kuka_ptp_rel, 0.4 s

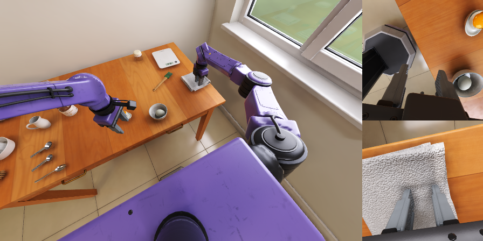R joints 70 48 106 55 48 100 66, 607 -436 785, 0 0 -100, -100 1 0, 31. L joints 142 20 44 115 -29 -68 134, 418 80 943, 0 0 -100, 81 -58 0, 47. Torso joints 692. Camera 107 -30 1389, 42 -23 -88, -47 -88 0

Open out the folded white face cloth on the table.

R: PTP_REL {A1 0.01, A2 -0.05, A3 -0.04, A4 -0.10, A5 0.10, A6 -0.15, A7 -0.40}
R: GRIP(31.5)
